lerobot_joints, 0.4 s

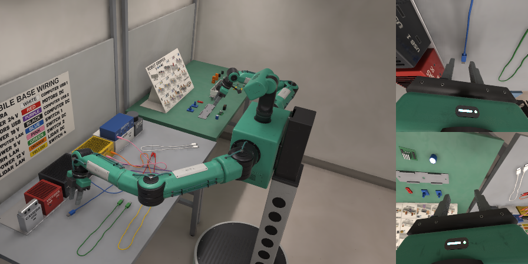R joints 99 100 -85 127 93 -78 10, 436 -465 174, 39 13 -91, -32 95 0, 60. L joints 89 55 -93 68 74 -85 89, 702 559 64, 8 29 -95, -96 28 0, 36. Torso joints 555. Base. Camera -150 1436 1178, 29 -80 -53, -92 -39 9
{"right_j1.pos": 98.9, "right_j2.pos": 99.5, "right_j3.pos": -85.5, "right_j4.pos": 127.4, "right_j5.pos": 92.9, "right_j6.pos": -77.5, "right_j7.pos": 9.6, "right_grip.pos": 55, "left_j1.pos": 89.1, "left_j2.pos": 54.6, "left_j3.pos": -93.4, "left_j4.pos": 68.0, "left_j5.pos": 73.6, "left_j6.pos": -85.2, "left_j7.pos": 88.5, "left_grip.pos": 33, "t1.pos": 555.1, "forward.pos": 0.0, "left.pos": 0.0, "turn_left.pos": 0.0}

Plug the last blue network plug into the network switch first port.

{"right_j1.pos": 98.8, "right_j2.pos": 99.6, "right_j3.pos": -85.7, "right_j4.pos": 127.5, "right_j5.pos": 92.7, "right_j6.pos": -77.2, "right_j7.pos": 9.6, "right_grip.pos": 55, "left_j1.pos": 89.0, "left_j2.pos": 54.1, "left_j3.pos": -94.1, "left_j4.pos": 65.9, "left_j5.pos": 74.0, "left_j6.pos": -85.7, "left_j7.pos": 92.5, "left_grip.pos": 33, "t1.pos": 557.2, "forward.pos": -0.1, "left.pos": 0.0, "turn_left.pos": 0.0}
